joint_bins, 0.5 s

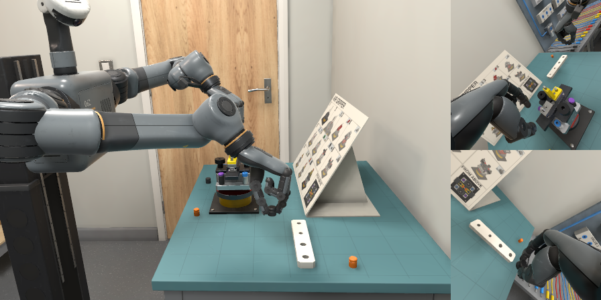R joints 59 86 -65 119 53 -63 56, 602 -307 130, 0 -18 -98, 100 0 0, 3, tips 17 33 123, 25 59 125, 6 45 64, -14 43 56. L joints 75 73 -63 139 63 -72 68, 491 61 206, 2 -1 -100, -93 36 -2, 17, tips 17 -23 123, 26 -70 125, 6 -44 75, -13 -40 67. Torso joints 627. Base. Camera 584 -1019 467, -10 95 -28, 99 8 -6

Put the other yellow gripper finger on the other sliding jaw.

128 128 128 128 128 128 128 0 128 128 128 128 128 128 128 128 128 128 128 128 104 161 124 124 160 194 24 47 128 128 128 128 128 128 128 128 128 128 128 128 128 128 128 128
